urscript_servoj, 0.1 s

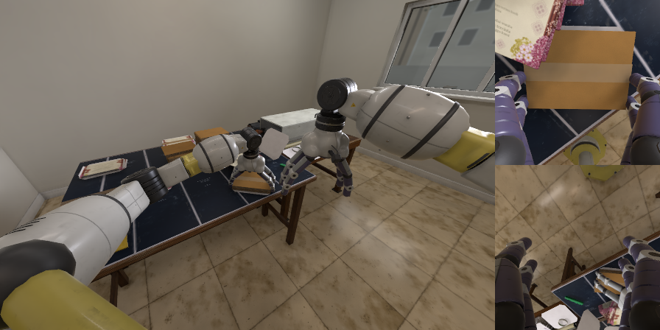R joints 97 9 -77 74 -87 105 136, 742 0 251, 0 0 -100, -35 94 0, 202, tips 29 -117 235, 29 116 235, -29 116 235, -29 -116 235. L joints 73 29 -64 72 -121 93 -41, 933 330 31, 23 5 -97, 22 -98 0, 202, tips 29 126 228, 29 -125 229, -29 -127 228, -29 128 228. Torso joints 530. Camera 154 35 668, 79 33 -52, 39 -92 0
servoj([1.6888, 0.1593, -1.3474, 1.2971, -1.5240, 1.8337, 2.3654]) # right
rq_move(0) # right
set_thumb([0.029, -0.117, 0.235]) # right
set_index([0.029, 0.116, 0.235]) # right
set_middle([-0.029, 0.116, 0.235]) # right
set_ring([-0.029, -0.116, 0.235]) # right
servoj([1.2711, 0.4999, -1.1097, 1.2608, -2.1090, 1.6174, -0.7076]) # left
rq_move(0) # left
set_thumb([0.029, 0.126, 0.228]) # left
set_index([0.029, -0.125, 0.229]) # left
set_middle([-0.029, -0.127, 0.228]) # left
set_ring([-0.029, 0.128, 0.228]) # left
set_torso([0.530])

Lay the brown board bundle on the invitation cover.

servoj([1.6890, 0.1598, -1.3472, 1.2980, -1.5239, 1.8337, 2.3660]) # right
servoj([1.2688, 0.5062, -1.1119, 1.2761, -2.1170, 1.6134, -0.7000]) # left
set_thumb([0.029, 0.129, 0.226]) # left
set_index([0.029, -0.128, 0.227]) # left
set_middle([-0.029, -0.129, 0.226]) # left
set_ring([-0.029, 0.131, 0.226]) # left
